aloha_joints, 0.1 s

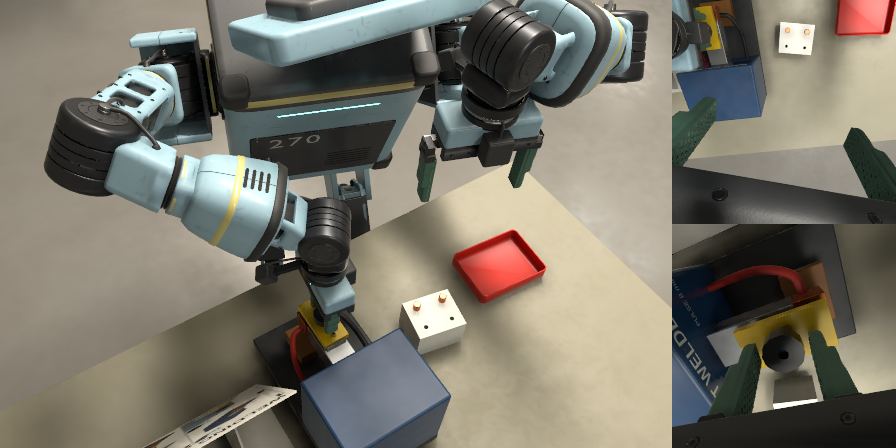R joints 146 18 -120 108 -65 66 153, 438 -64 174, 0 0 -100, -97 -22 0, 42. L joints 151 22 -84 76 -59 115 -117, 460 117 467, 0 0 -100, 0 100 0, 110. Torso joints 426. Base. Camera 966 -173 1091, -60 14 -79, 21 98 2
[2.628, 0.382, -1.465, 1.334, -1.037, 2.008, -2.035, 1.00, 2.555, 0.322, -2.088, 1.883, -1.127, 1.144, 2.670, 0.38, 0.426, 0.000, 0.000, 0.000]

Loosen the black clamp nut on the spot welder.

[2.629, 0.380, -1.465, 1.331, -1.038, 2.009, -2.036, 1.00, 2.583, 0.309, -2.123, 1.882, -1.097, 1.113, 2.845, 0.38, 0.426, 0.000, 0.000, 0.000]
